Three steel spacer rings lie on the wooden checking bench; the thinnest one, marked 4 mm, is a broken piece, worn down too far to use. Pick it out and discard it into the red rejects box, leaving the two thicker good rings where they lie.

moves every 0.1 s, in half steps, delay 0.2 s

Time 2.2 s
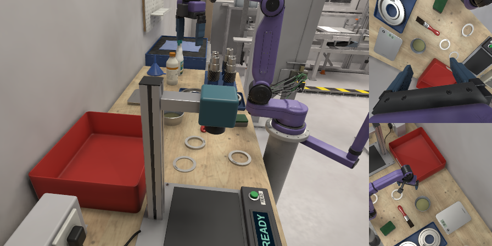C532 R507551468500600500563500422094e569516453

hold
R500516484
R499538462
R500558443
R499570434
R499574429
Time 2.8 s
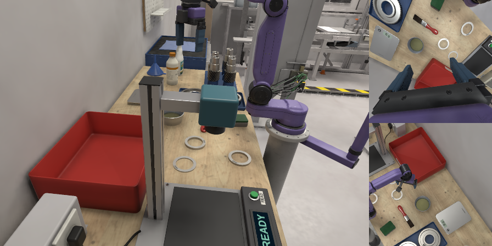C532 R507560459500600500563500422094e572515450

R498576428
R499578429
R500578431
R499578434
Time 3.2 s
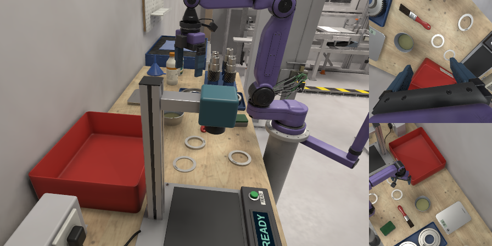C532 R507576445500600500563500422094e574515445

R499580434
R499582436
R500584438
R499586441
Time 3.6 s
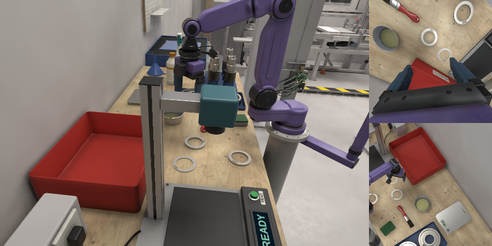C532 R506594430500600500563500422094e570516440

R499586445
R499588450
R500592452
R500594459
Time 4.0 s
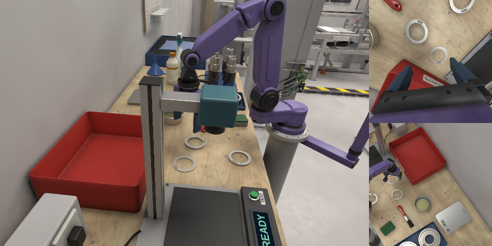C532 R506613418500600500563500422094e559517433

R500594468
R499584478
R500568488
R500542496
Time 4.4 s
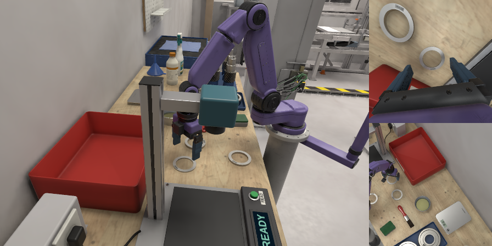C532 R506634411500600500563500422094e544523425

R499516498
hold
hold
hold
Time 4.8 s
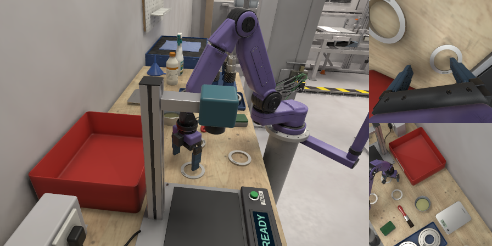C532 R506640410500600500563500422094e540526423

hold
R520500479
R538498458
R541498454
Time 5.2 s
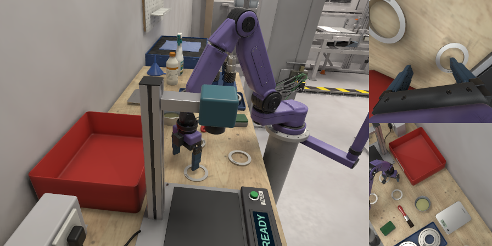C532 R509639407500600500563500422094e541525422

R534498463
R519498478
hold
hold
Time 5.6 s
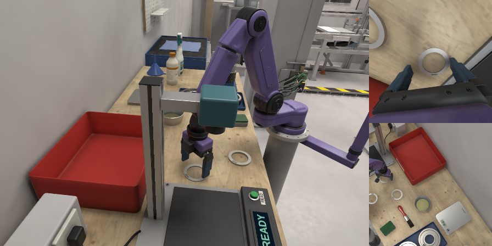C532 R515639400500600500563500422094e546524416

hold
R503508496
R506516494
R506520494
R502520499
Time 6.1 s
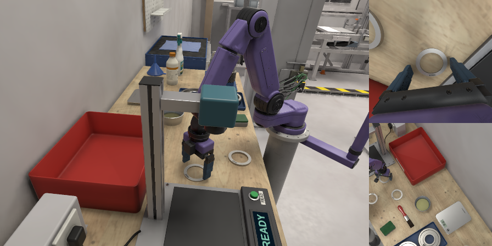C532 R516641400500600500563500422094e545525415

R500512500
hold
hold
R500498500500500500460
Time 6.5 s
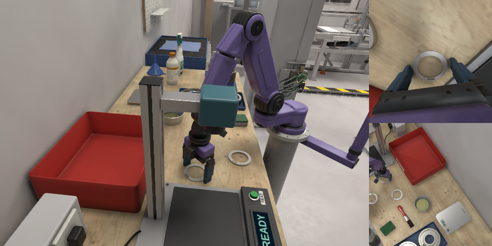C532 R516643399500600500563500422094e543526414

R500500500500500500460
R500500500500500500460
R500500500500500500460
R500498500500500500490
R500482500500500500490
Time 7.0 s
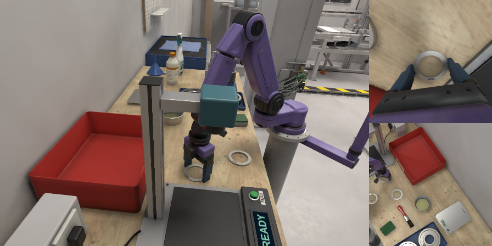C532 R516643399500600500563500422082e543526414

R500464500500500500490
R500446500
R500438500
R500460500
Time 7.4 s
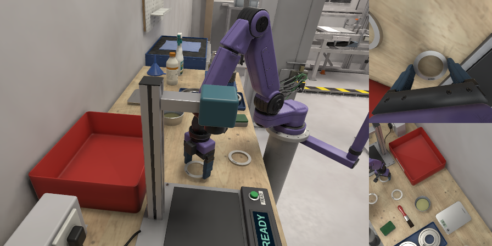C532 R516634399500600500563500422082e549523417

R500488500
hold
hold
hold
hold
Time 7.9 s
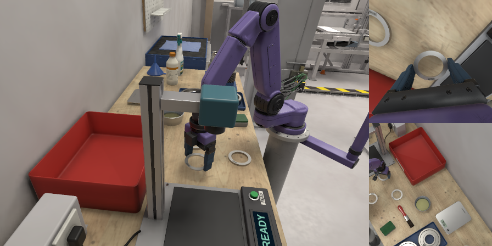C532 R516631399500600500563500422082e553521419

R485468502
R470436503
R448424506
R429428508
R415436509
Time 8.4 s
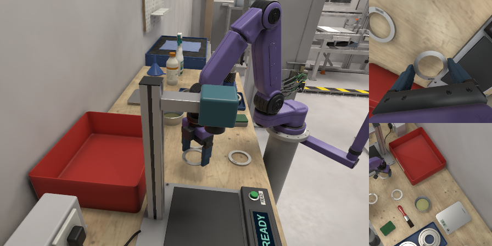C532 R509620400500600500563500422082e556519423

R408446508
R402458509
R397472512
R394488511
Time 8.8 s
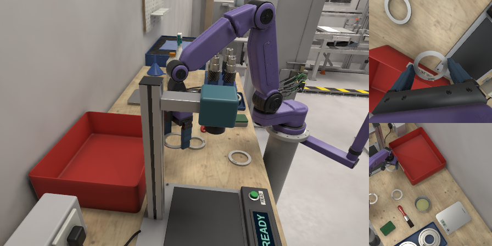C532 R492608401500600500563500422082e546522424

R393504510
R396520510
R400534510
R411554509
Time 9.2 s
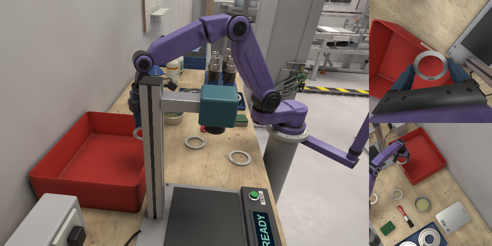C532 R469607404501600500563500422082e528534423

R423572506
R443588505
R463596503
R478590501
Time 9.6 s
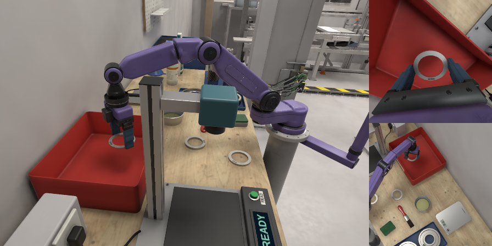C532 R451620406501600500563500422082e513552422

R488578500
R495556498
R497536499
R500516500
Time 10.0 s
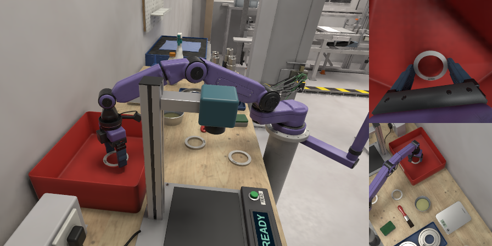C532 R446640406500600500563500422082e509562421

hold
hold
R500500500
R500500500500500500514
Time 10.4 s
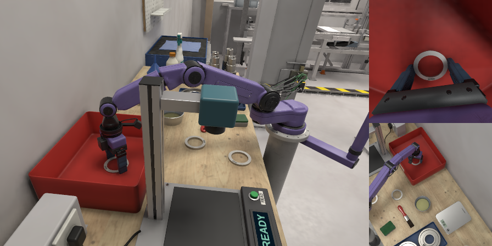C532 R446642406500600500563500422082e508563421

hold
hold
hold
R500496500
R500470500
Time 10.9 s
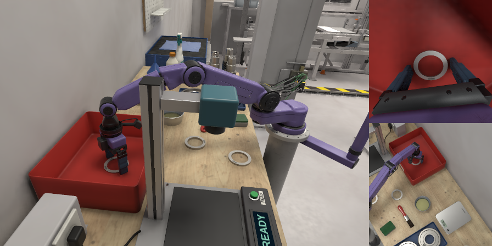C532 R446642406500600500563500422094e508563421

R500438500
R500412500
R500398500
R500392500
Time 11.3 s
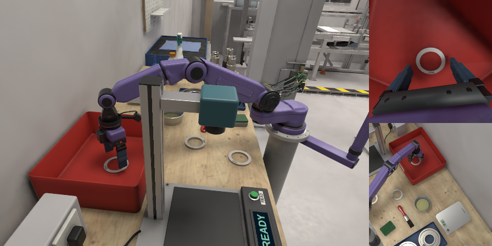C532 R446630406500600500563500422094e510558422

R500392500
R500404500
R500422500
R500456500
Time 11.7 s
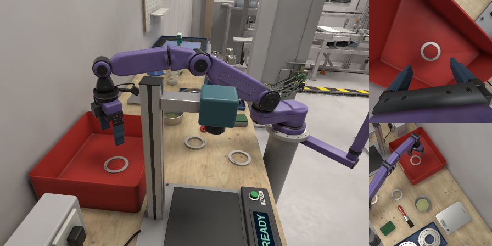C532 R446604406500600500563500422094e512554422

hold
hold
hold
hold
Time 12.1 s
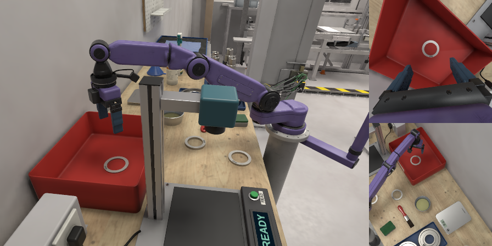C532 R446601406500600500563500422094e511557422

R500500500
hold
hold
hold
